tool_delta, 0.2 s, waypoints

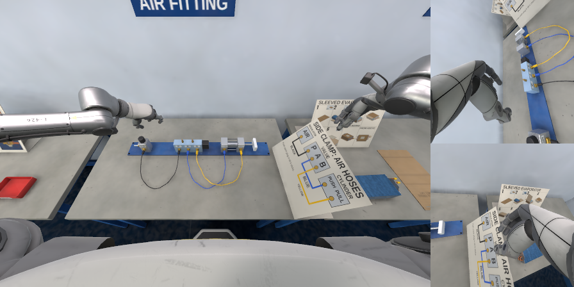R 478 397 387, -27 95 -14, 57 27 77, 33, tips 15 26 134, 25 76 136, 6 76 136, -11 76 131. L -297 480 465, -15 94 31, -90 0 -44, 42, tips 12 -11 131, 16 -91 132, 7 -47 80, -11 -44 71. Base. Head 0 53. Camera 777, 0 80 60, 100 0 0

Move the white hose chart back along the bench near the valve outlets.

R472508499503506518501t500499500i500501500m500500500r500500500 L500500500500500500501t500500500i501500499m500500499r500500499
